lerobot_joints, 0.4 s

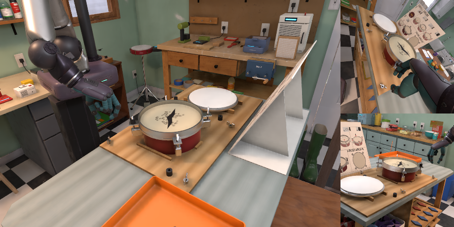R joints 34 21 8 119 51 46 -119, 426 -60 121, 0 0 -100, 59 81 0, 27, tips 15 26 124, 24 67 126, 6 68 125, -10 40 66, -21 39 60. Torso joints 755. Base. Camera 1024 -319 469, -64 58 -50, 69 72 -5
{"j1.pos": 34.2, "j2.pos": 21.0, "j3.pos": 7.7, "j4.pos": 119.3, "j5.pos": 50.9, "j6.pos": 45.7, "j7.pos": -119.4, "grip.pos": 28, "thumb_x.pos": 15.0, "thumb_y.pos": 25.8, "thumb_z.pos": 124.2, "index_x.pos": 23.5, "index_y.pos": 67.3, "index_z.pos": 125.8, "middle_x.pos": 5.9, "middle_y.pos": 67.5, "middle_z.pos": 124.9, "ring_x.pos": -10.1, "ring_y.pos": 40.0, "ring_z.pos": 65.9, "little_x.pos": -21.2, "little_y.pos": 39.3, "little_z.pos": 59.8, "t1.pos": 754.6, "forward.pos": 0.0, "left.pos": 0.0, "turn_left.pos": 0.0}

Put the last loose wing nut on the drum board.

{"j1.pos": 30.8, "j2.pos": 14.6, "j3.pos": 7.9, "j4.pos": 124.1, "j5.pos": 57.3, "j6.pos": 35.8, "j7.pos": -106.7, "grip.pos": 28, "thumb_x.pos": 15.4, "thumb_y.pos": 25.7, "thumb_z.pos": 124.1, "index_x.pos": 23.5, "index_y.pos": 67.4, "index_z.pos": 125.8, "middle_x.pos": 6.0, "middle_y.pos": 68.5, "middle_z.pos": 124.9, "ring_x.pos": -10.2, "ring_y.pos": 40.0, "ring_z.pos": 65.9, "little_x.pos": -21.6, "little_y.pos": 39.4, "little_z.pos": 59.4, "t1.pos": 754.5, "forward.pos": 0.0, "left.pos": -0.1, "turn_left.pos": 0.0}
